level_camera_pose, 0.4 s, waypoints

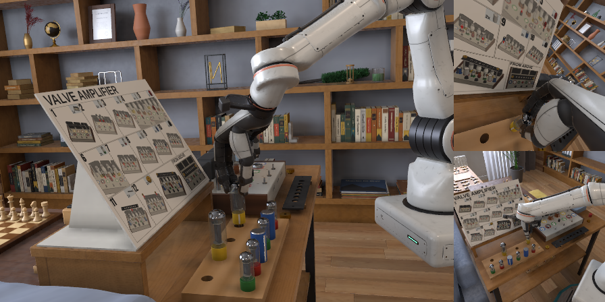R 5 283 998, 0 100 0, -52 0 85, 24, tips 21 42 176, 34 87 178, 9 87 178, -14 60 79, -31 60 72. Base. Camera 1178, -1 20 98, 100 6 0
R501571500500600500448500585024t500500500i500500500m500500500r500500500l500500500 B500500500

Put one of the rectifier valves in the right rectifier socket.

R501559500500600500448500585009t504529491i497484495m500487494r500501500l501500500
